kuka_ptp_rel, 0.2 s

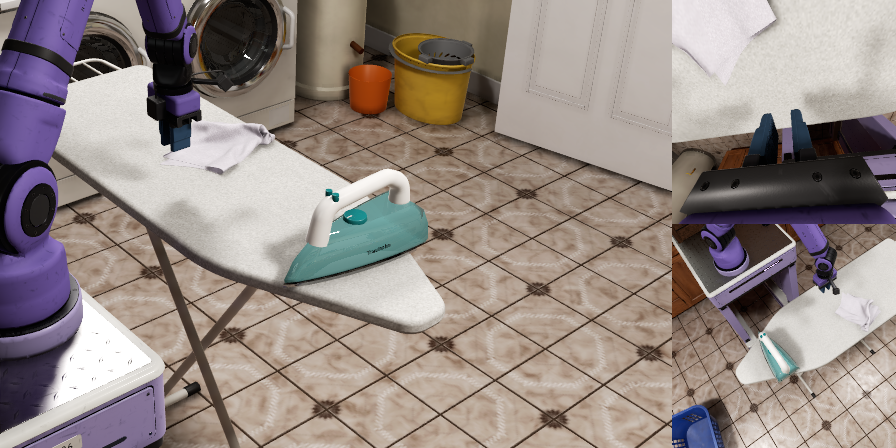R joints -25 34 6 117 -7 29 37, 694 200 984, 1 0 -100, 0 -100 0, 20. Camera -276 -1259 1881, 59 62 -52, 74 -67 4

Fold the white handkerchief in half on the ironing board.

PTP_REL {A1 -0.12, A2 0.03, A3 -0.15, A4 -0.03, A5 0.14, A6 -0.02, A7 0.37}
